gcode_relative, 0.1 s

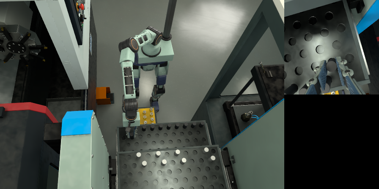R 687 -224 330, 25 -1 -97, -5 -100 0, 24. Base. Camera 1144 -276 1723, -46 10 -88, 13 99 4

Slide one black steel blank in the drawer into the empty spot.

G91 G1 X-0.3 Y-0.1 Z7.2 A0.0 B0.0 C0.0 S14.0
